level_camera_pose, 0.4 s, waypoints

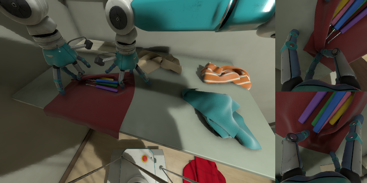R -44 272 281, -7 100 2, 31 0 95, 79, tips 0 -46 123, 92 0 112, 0 46 123, -95 0 110. L -236 248 263, 0 100 0, 96 0 -27, 0, tips 0 7 121, 75 0 122, 0 -4 119, -76 0 122. Base. Head 0 52. Camera 1054, 0 79 61, 100 0 0
R489568320493600502531500595079t500500500i500500500m500500500r500500500 L441562316500600500596500473000t500500500i500500500m500500500r500500500 B500500500 E500500

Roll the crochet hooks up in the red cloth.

R489568319493600502531500595000t500538488i497500503m500451480r506500504 Lt500479483m500528472 E499500
